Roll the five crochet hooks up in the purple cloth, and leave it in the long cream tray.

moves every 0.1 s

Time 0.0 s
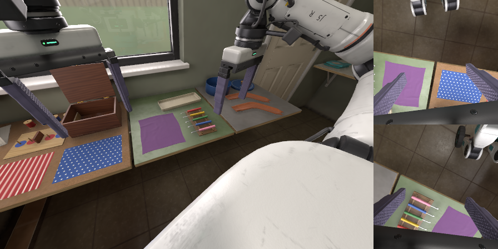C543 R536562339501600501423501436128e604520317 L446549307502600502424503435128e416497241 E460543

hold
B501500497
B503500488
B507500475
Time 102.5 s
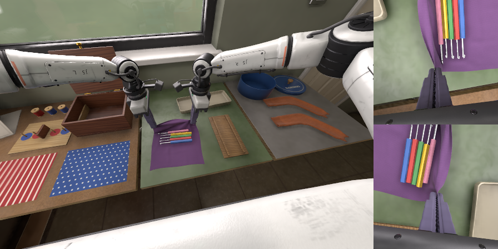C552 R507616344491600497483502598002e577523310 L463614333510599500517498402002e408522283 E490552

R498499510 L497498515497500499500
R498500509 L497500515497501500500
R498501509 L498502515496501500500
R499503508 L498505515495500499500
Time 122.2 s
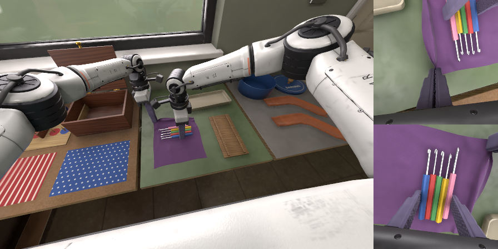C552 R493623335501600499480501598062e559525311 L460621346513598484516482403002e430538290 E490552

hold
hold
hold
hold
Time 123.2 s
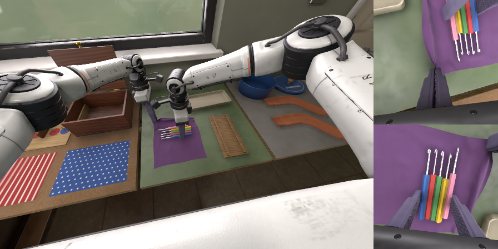C552 R493623335501600499480501598062e559525311 L460621346513598484516482403002e430538290 E490552

hold
hold
hold
hold
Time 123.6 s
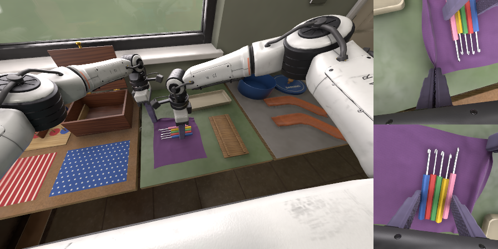C552 R493623335501600499480501598062e559525311 L460621346513598484516482403002e430538290 E490552

hold
hold
hold
hold
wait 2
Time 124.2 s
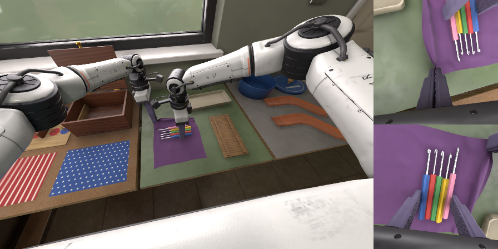C552 R493623335501600499480501598062e559525311 L460621346513598484516482403002e430538290 E490552

hold
hold
hold
hold
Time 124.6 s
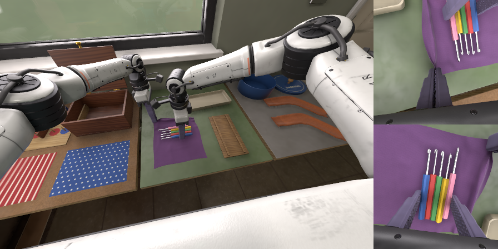C552 R493623335501600499480501598062e559525311 L460621346513598484516482403002e430538290 E490552

hold
hold
hold
hold
hold
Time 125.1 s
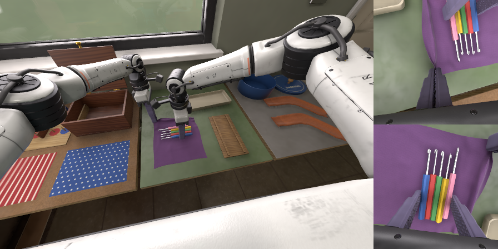C552 R493623335501600499480501598062e559525311 L460621346513598484516482403002e430538290 E490552

hold
hold
hold
hold
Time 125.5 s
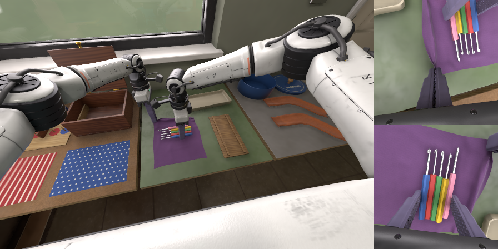C552 R493623335501600499480501598062e559525311 L460621346513598484516482403002e430538290 E490552

R500499500
R500498500
R500498501
R500498501
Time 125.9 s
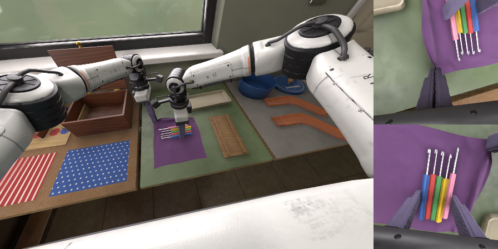C552 R493623335501600499480501598062e559525311 L460621346513598484516482403002e430538290 E490552

R500498500
R500498500
R500498500
hold
